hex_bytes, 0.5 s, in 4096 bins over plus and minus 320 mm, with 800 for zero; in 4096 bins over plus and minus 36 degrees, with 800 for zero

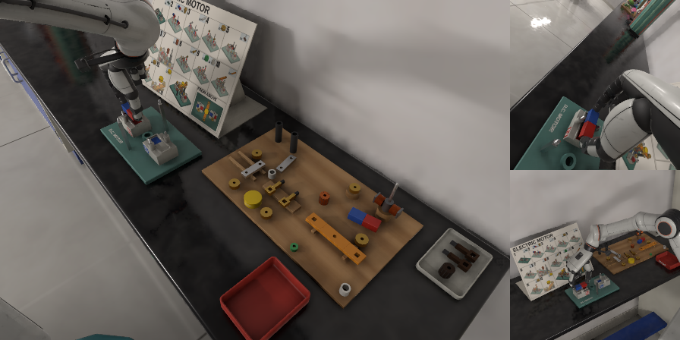R -332 521 724, 0 100 1, -64 -1 77, 36, tips 21 27 177, 21 105 178, 9 64 89, -14 60 80, -31 59 72. Base. Camera 606, -1 73 69, 100 1 0

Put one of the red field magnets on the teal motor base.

7FE7FF84E800800800D7C800800800800800800800800800800800800800800800800800800
